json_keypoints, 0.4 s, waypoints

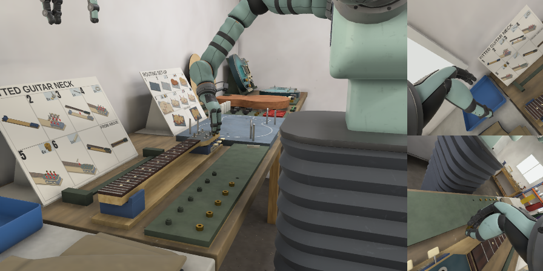R 395 -226 89, 0 0 -100, -53 85 1, 7, tips 13 29 105, 20 47 105, 6 49 106. L 501 254 388, 0 0 -100, -100 0 0, 70, tips 12 2 105, 18 -80 105, 3 -81 105. Base. Camera 77 774 329, 32 -92 -24, -94 -33 0
{"right": {"points": [395.3, -226.2, 209.5, 401.9, -236.9, 89.4, 387.9, -214.4, 89.6], "thumb": [13.4, 28.9, 104.7], "index": [20.1, 46.8, 105.4], "middle": [5.6, 49.3, 105.6]}, "left": {"points": [500.5, 254.5, 508.3, 456.0, 254.4, 388.1, 545.9, 254.1, 388.5], "thumb": [12.2, 2.0, 104.7], "index": [17.5, -80.2, 105.3], "middle": [3.4, -80.6, 105.4]}, "base": [0.0, 0.0, 0.000]}

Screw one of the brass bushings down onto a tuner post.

{"right": {"points": [427.7, -271.2, 209.0, 432.9, -279.3, 89.0, 422.3, -262.3, 89.0], "thumb": [13.0, 36.0, 102.9], "index": [19.4, 44.6, 104.6], "middle": [5.3, 44.4, 103.6]}, "left": {"points": [500.9, 255.0, 509.0, 456.2, 254.1, 389.0, 546.0, 254.1, 389.1], "thumb": [12.4, 1.0, 104.8], "index": [17.5, -80.3, 105.3], "middle": [3.4, -80.8, 105.4]}, "base": [0.4, 0.3, 0.000]}
